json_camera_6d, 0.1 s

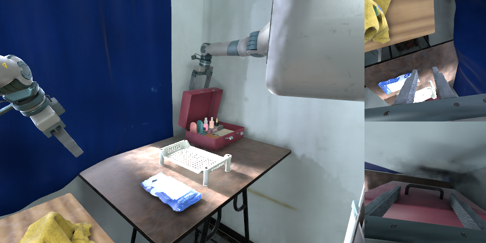R 97 -180 1354, -19 88 44, 70 -19 69, 127. L -319 77 644, 18 67 72, -68 -44 58, 39. Base. Camera 461, 1 -96 -27
{"right": {"position": [0.097, -0.180, 1.354], "rotation": [-0.686, -0.438, 0.581, 0.702, -0.190, 0.686], "gripper": 0.127}, "left": {"position": [-0.319, 0.077, 0.644], "rotation": [-0.705, 0.600, -0.378, -0.685, -0.437, 0.583], "gripper": 0.039}, "base": [0.000, 0.000, 0.000]}

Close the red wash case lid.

{"right": {"position": [0.100, -0.181, 1.350], "rotation": [-0.696, -0.388, 0.604, 0.702, -0.190, 0.686], "gripper": 0.127}, "left": {"position": [-0.319, 0.077, 0.644], "rotation": [-0.705, 0.601, -0.378, -0.685, -0.438, 0.583], "gripper": 0.039}, "base": [0.000, 0.000, 0.000]}
